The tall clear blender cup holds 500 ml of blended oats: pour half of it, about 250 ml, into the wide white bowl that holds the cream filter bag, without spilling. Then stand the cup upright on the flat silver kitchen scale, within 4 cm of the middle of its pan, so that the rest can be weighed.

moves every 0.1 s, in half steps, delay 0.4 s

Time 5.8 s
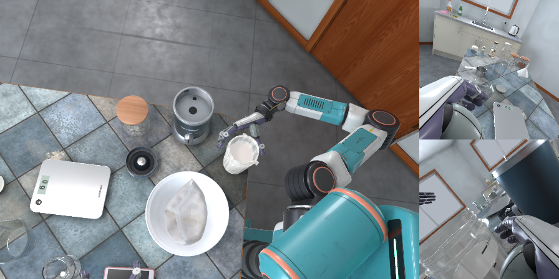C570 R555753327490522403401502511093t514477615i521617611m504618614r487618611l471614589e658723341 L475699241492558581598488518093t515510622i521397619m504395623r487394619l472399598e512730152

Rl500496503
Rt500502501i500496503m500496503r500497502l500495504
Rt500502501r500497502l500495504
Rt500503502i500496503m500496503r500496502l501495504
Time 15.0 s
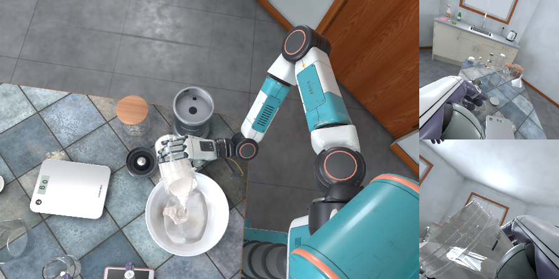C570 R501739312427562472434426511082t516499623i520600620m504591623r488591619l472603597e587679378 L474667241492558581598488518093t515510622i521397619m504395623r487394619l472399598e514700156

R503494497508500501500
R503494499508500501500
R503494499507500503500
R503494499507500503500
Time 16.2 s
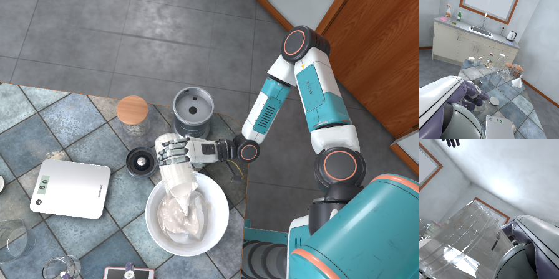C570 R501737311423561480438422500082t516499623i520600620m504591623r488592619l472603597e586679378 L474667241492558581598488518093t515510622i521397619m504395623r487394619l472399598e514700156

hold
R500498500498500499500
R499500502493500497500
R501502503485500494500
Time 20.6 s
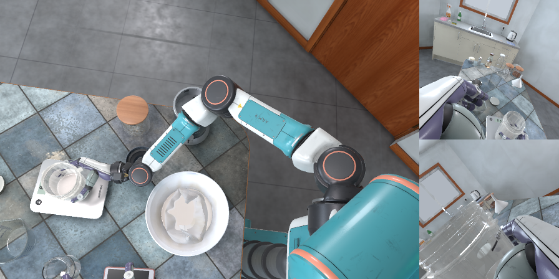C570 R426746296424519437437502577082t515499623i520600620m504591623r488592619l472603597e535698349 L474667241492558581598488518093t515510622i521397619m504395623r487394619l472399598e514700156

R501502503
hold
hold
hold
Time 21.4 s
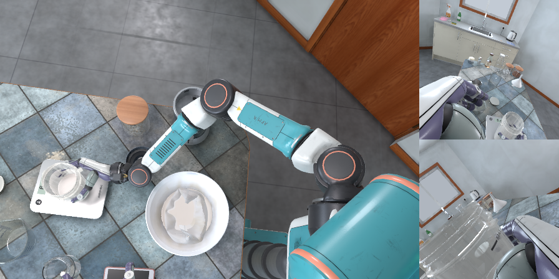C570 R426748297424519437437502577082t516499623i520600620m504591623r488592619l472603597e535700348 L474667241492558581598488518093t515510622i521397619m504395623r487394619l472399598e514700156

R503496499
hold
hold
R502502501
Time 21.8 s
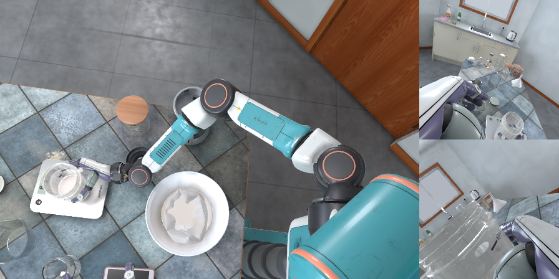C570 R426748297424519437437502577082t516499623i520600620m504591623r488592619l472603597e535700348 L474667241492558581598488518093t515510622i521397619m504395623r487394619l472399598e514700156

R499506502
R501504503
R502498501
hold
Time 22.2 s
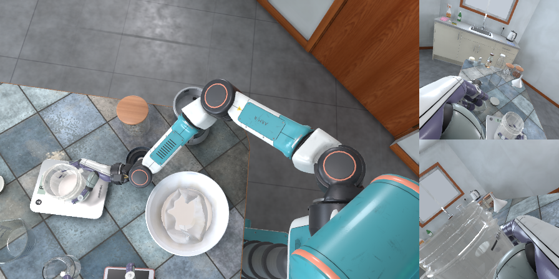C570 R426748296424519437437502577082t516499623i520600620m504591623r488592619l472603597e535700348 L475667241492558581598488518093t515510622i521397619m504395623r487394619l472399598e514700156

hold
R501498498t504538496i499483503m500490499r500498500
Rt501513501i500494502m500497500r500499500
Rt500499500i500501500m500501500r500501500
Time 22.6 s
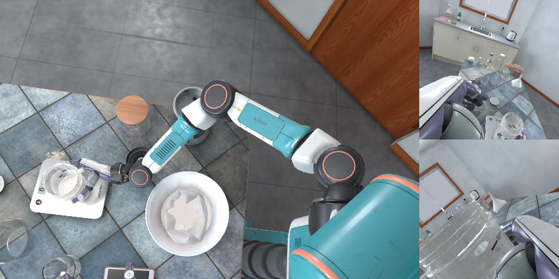C570 R426749297424519438437502577082t516499623i520600620m504591623r488592619l472603597e535701347 L474667241492558581598488518093t515510622i521397619m504395623r487394619l472399598e514700157

Rl500501499
Ri500501500m500501500r500502500l500502499
Rt501501501m500501500r500502500l500502499
Rt501499500i500502499m500503500r500504500l500504498
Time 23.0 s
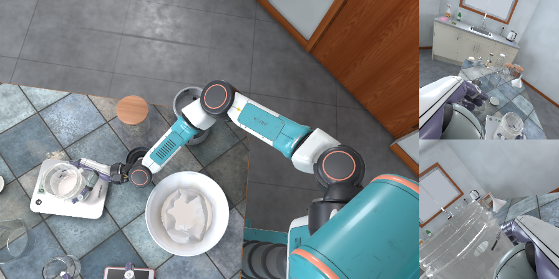C570 R426749297424519438437502577084t516497623i520601620m504592623r488592619l472603597e535701347 L474667241492558581598488518093t515510622i521397619m504395623r487394619l472399598e514700157

Rt501493498i501507497m500509500r500508500l500506495
Rt499489496i501509495m500514499r500510500l500507494
Rt500489496i501507496m500513498r500510498l500505496
Rt500495498i500501499r500509498l500502499
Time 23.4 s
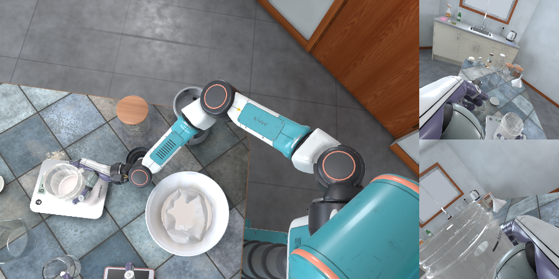C570 R426749296424519438437502577088t515495623i520603619m504593623r488594619l472605596e535701347 L474667241492558581598488518093t515510622i521397619m504395623r487394619l472399598e514700157

Rt500501500i500497501
R502500501t500500499i500499500m500504498r500505498l500501500
R507498503501500498500t499496498i500504498m500506496r500506496l499504496
R515494506501500496500t500491497i500508495m500509494r500508495l498507493
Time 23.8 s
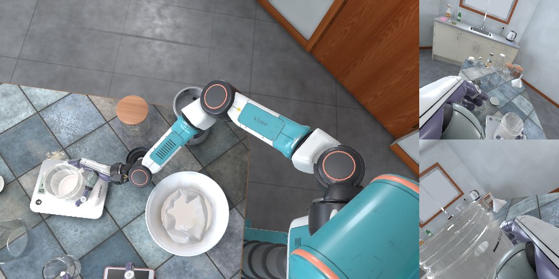C570 R426749296424519438437502577093t515484619i521611615m504607622r487605619l472612591e535700347 L474667241492558581598488518093t515510622i521397619m504395623r487394619l472399598e514700157

R525486512505500493500t499489496i500510493m500510493r500510493l498507493
R536478516508500490500t499493497
R548470521511500489500t500496498l500501498
R557464520511498487500i500501499l501499501e531448547
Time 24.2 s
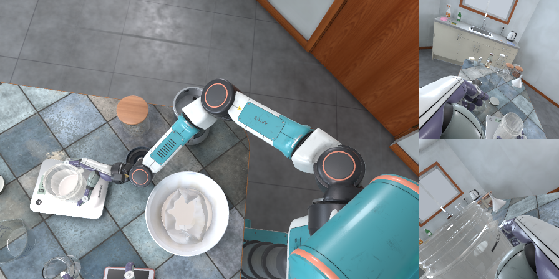C570 R427749297424520438437502577093t515482618i521611615m503612619r487613615l471614589e535700348 L474667241492558581598488518093t515510622i521397619m504395623r487394619l472399598e514700156

R557456520509498488500
R555452518505500493500l501498502
R556452516503500497500l501498502
R555454513l501498502
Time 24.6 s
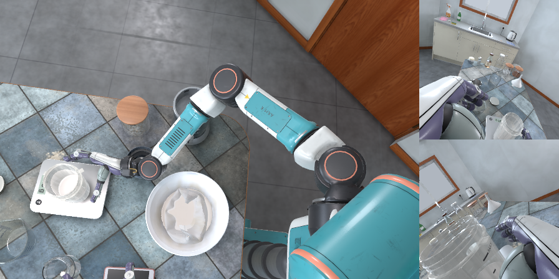C570 R438743302427531440437502578093t514473615i521620609m503621613r487621609l470619583e542691358 L474667241492558581598488518093t515510622i521397619m504395623r487394619l472399598e514700156

R547458512
R539464511e530466522
R526472506e511464511
R514482503e504470506
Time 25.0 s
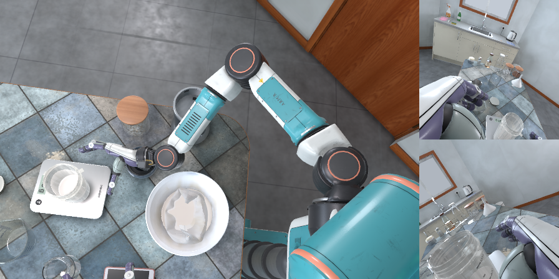C570 R448734305428536441437502578093t515473614i521620609m503621613r487621609l471617586e549684365 L474667241492558581598488518093t515510622i521397619m504395623r487394619l472399598e514700156

R504492500e497480501
Re494490498
hold
hold
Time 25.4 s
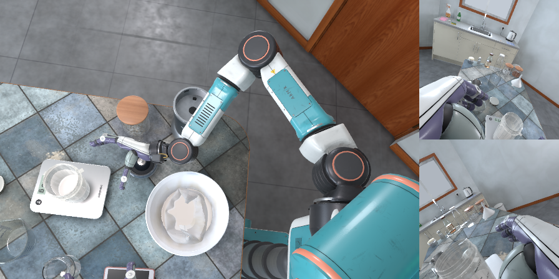C570 R456727307428536441437502578093t515473614i521620609m503621613r487621609l471616587e556676370 L474667241492558581598488518093t515510622i521397619m504395623r487394619l472399598e514700156

R502500501 L502500501
hold
hold
hold
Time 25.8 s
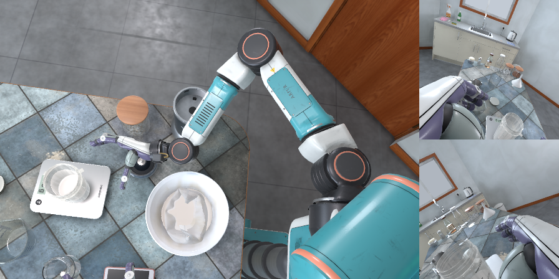C570 R456727307428536441437502578093t515473614i521620609m503621613r487621609l471616587e555675370 L474667241492558581598488518093t515510622i521397619m504395623r487394619l472399598e514700156

hold
hold
hold
hold
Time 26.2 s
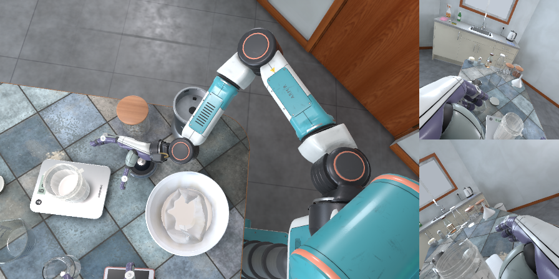C570 R456727307428536441437502578093t515473614i521620609m503621613r487621609l471616587e555675370 L475667241492558581598488518093t515510622i521397619m504395623r487394619l472399598e514700156

hold
hold
hold
hold
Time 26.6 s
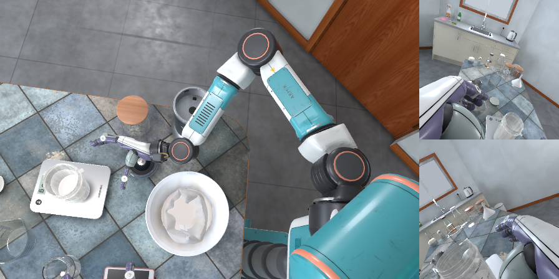C570 R456727307428536441437502578093t515473614i521620609m503621613r487621609l471616587e555675370 L475667241492558581598488518093t515510622i521397619m504395623r487394619l472399598e514700156

hold
hold
hold
hold
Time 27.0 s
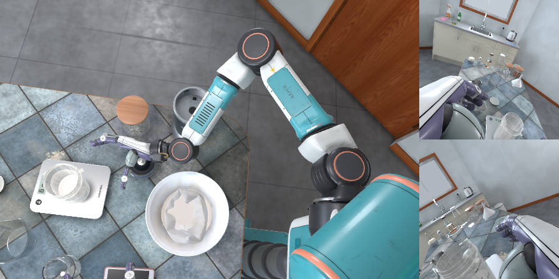C570 R456727307428536441437502578093t515473614i521620609m503621613r487621609l471616587e555675370 L475667241492558581598488518093t515510622i521397619m504395623r487394619l472399598e514700156

hold
hold
hold
hold
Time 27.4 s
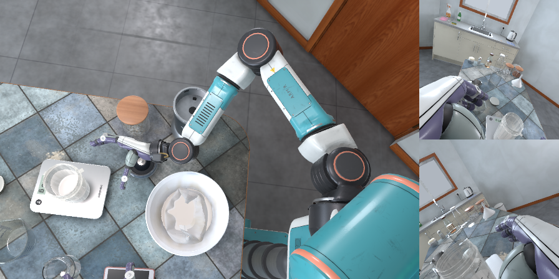C570 R456727307428536441437502578093t515473614i521620609m503621613r487621609l471616587e555675370 L475667241492558581598488518093t515510622i521397619m504395623r487394619l472399598e514700156

done
